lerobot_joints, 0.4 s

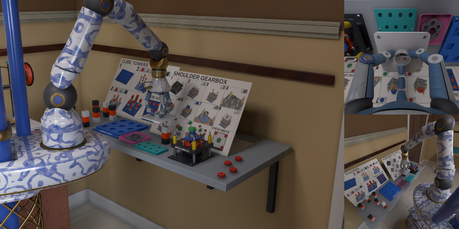R joints 18 20 33 114 -14 50 -60, 455 76 132, 1 0 -100, 12 99 0, 36, tips 0 -25 146, 23 14 146, -23 13 146. Torso joints 498. Base. Camera -137 -1352 583, 40 87 -28, 91 -41 0
{"j1.pos": 17.6, "j2.pos": 19.7, "j3.pos": 33.3, "j4.pos": 114.2, "j5.pos": -13.9, "j6.pos": 49.6, "j7.pos": -59.9, "grip.pos": 26, "thumb_x.pos": 0.0, "thumb_y.pos": -25.4, "thumb_z.pos": 146.3, "index_x.pos": 22.7, "index_y.pos": 13.6, "index_z.pos": 145.6, "middle_x.pos": -23.0, "middle_y.pos": 13.2, "middle_z.pos": 145.7, "t1.pos": 497.7, "forward.pos": 0.0, "left.pos": 0.0, "turn_left.pos": 0.0}

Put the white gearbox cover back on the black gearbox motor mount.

{"j1.pos": 29.2, "j2.pos": 21.4, "j3.pos": 33.3, "j4.pos": 107.5, "j5.pos": -14.4, "j6.pos": 55.1, "j7.pos": -72.5, "grip.pos": 15, "thumb_x.pos": 0.0, "thumb_y.pos": -15.8, "thumb_z.pos": 141.9, "index_x.pos": 10.2, "index_y.pos": 6.0, "index_z.pos": 140.4, "middle_x.pos": -11.0, "middle_y.pos": 6.1, "middle_z.pos": 140.7, "t1.pos": 497.8, "forward.pos": 0.0, "left.pos": 0.0, "turn_left.pos": 0.0}
